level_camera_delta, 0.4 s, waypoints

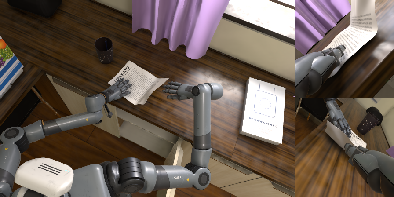R 226 1049 497, 1 100 1, -83 0 56, 28, tips 58 103 74, 33 142 97, 6 153 102, -22 144 97. L -102 1154 553, 10 98 19, -60 21 -77, 28, tips 58 -103 74, 33 -142 97, 6 -153 101, -22 -144 97. Camera 1883, 5 90 43, 100 -5 0

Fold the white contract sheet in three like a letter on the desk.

R497584490514500522499t500500500i500500500m500499501r500499501 L498509499496499503485t500500499i500502501m500514513r500500500
